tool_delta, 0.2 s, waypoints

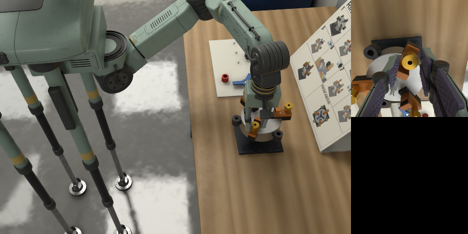R 193 849 634, 0 100 0, -100 0 4, 31. Base. Camera 1009, -3 79 61, 100 4 0

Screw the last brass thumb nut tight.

R500500500500500500483
